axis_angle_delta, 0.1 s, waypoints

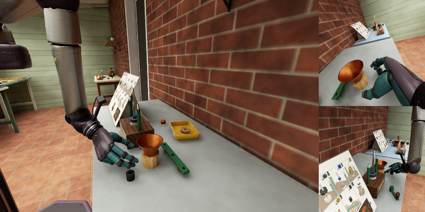R 316 -437 54, 69 -42 -59, -52 -85 0, 76, tips 15 1 125, 24 92 126, 6 92 125, -10 40 66, -21 39 59. Base. Camera 98 -793 348, 67 68 -31, 71 -71 -2

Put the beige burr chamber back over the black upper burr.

position: 3.6 -2.1 -1.5; rotation: 0.81 0.30 0.51 0.1; gripper: 7.7; thumb: 0.0 -0.1 0.0; index: 0.0 0.0 0.0; middle: 0.0 0.1 0.0; ring: 0.0 0.0 0.0; little: 0.0 -0.1 0.0
base: 0.0 0.1 0.0
